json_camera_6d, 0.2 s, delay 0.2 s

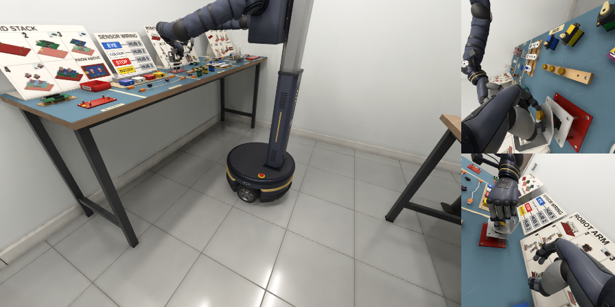R -335 -782 1453, -25 87 43, -86 1 -52, 33, tips 15 23 125, 24 71 125, 7 71 125, -10 41 66, -22 39 60. L -369 -648 1323, -32 52 79, -77 34 -53, 11, tips 14 -29 124, 15 -65 125, 6 -45 63, -10 -43 56, -22 -42 51. Base. Camera 1127, 2 -83 -55
{"right": {"position": [-0.335, -0.782, 1.453], "rotation": [0.453, 0.501, -0.737, -0.856, 0.013, -0.517], "gripper": 0.033, "thumb": [0.015, 0.023, 0.125], "index": [0.024, 0.071, 0.125], "middle": [0.007, 0.071, 0.125], "ring": [-0.010, 0.041, 0.066], "little": [-0.022, 0.039, 0.060]}, "left": {"position": [-0.369, -0.648, 1.323], "rotation": [0.548, 0.783, -0.294, -0.773, 0.341, -0.534], "gripper": 0.011, "thumb": [0.014, -0.029, 0.124], "index": [0.015, -0.065, 0.125], "middle": [0.006, -0.045, 0.063], "ring": [-0.010, -0.043, 0.056], "little": [-0.022, -0.042, 0.051]}, "base": [0.000, 0.000, 0.000]}

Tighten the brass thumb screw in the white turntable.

{"right": {"position": [-0.335, -0.781, 1.453], "rotation": [0.453, 0.501, -0.737, -0.856, 0.012, -0.517], "gripper": 0.033, "thumb": [0.015, 0.023, 0.125], "index": [0.024, 0.070, 0.125], "middle": [0.007, 0.070, 0.125], "ring": [-0.010, 0.041, 0.065], "little": [-0.021, 0.039, 0.060]}, "left": {"position": [-0.366, -0.649, 1.323], "rotation": [0.827, 0.559, 0.057, -0.297, 0.521, -0.800], "gripper": 0.014, "thumb": [0.015, -0.026, 0.124], "index": [0.015, -0.066, 0.125], "middle": [0.006, -0.045, 0.069], "ring": [-0.010, -0.041, 0.062], "little": [-0.021, -0.040, 0.056]}, "base": [0.000, 0.000, 0.000]}
